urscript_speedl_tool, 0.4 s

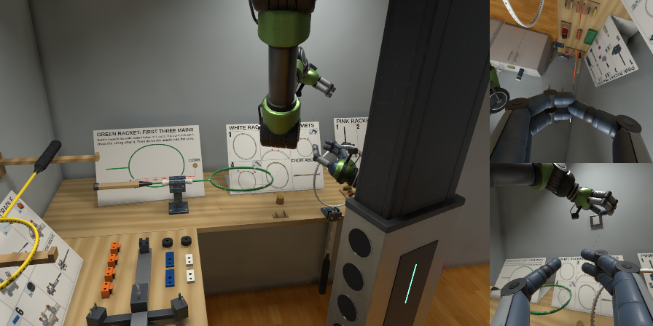R 266 448 1118, -44 -29 85, 89 0 46, 29, tips 0 -24 145, 12 22 146, -12 22 146. L 323 324 1340, 81 55 18, -28 10 95, 0, tips 0 5 128, 12 -5 130, -12 -4 130. Base. Camera 1561, 1 42 91, 100 -3 0

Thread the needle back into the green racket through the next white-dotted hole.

speedl(in_tool([0.000, 0.000, 0.000, 0.00, 0.00, 0.00]), a=5) # right
rq_move(197) # right
set_thumb([0.000, 0.000, 0.000]) # right
set_index([0.000, 0.000, 0.000]) # right
set_middle([0.000, 0.000, 0.000]) # right
speedl(in_tool([-0.024, 0.000, -0.002, 0.02, -0.01, -0.03]), a=5) # left
rq_move(255) # left
set_thumb([0.000, 0.000, 0.000]) # left
set_index([0.000, 0.000, 0.000]) # left
set_middle([0.000, 0.000, 0.000]) # left
set_base([0.000, 0.000, 0.000])
